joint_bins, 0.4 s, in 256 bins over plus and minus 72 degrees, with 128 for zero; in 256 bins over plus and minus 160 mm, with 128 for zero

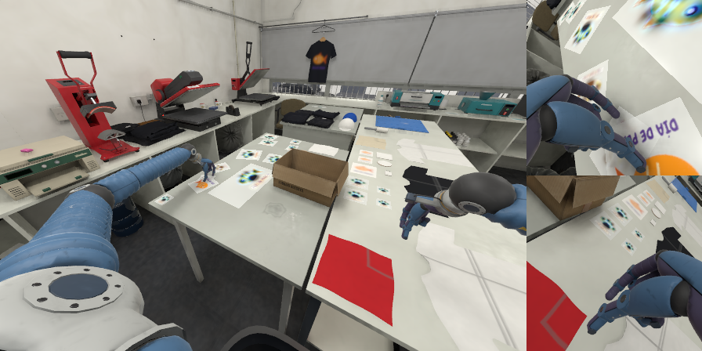R joints 86 54 -84 125 -119 76 -109, 619 -159 202, -9 9 -99, 99 9 -8, 17, tips 17 18 145, 15 67 142, 6 33 80, -9 31 70. L joints 42 69 -41 66 81 -52 -12, 735 825 22, -4 0 -100, -100 0 4, 38, tips 16 -4 144, 15 -80 143, 6 -34 80, -9 -32 70. Torso joints 420. Camera 79 47 648, 73 41 -54, 49 -87 -1

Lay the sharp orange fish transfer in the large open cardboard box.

128 128 128 128 128 128 128 40 128 128 128 128 128 128 128 128 128 128 128 128 129 128 125 127 129 130 128 86 128 128 128 128 128 128 128 128 128 128 128 128 127
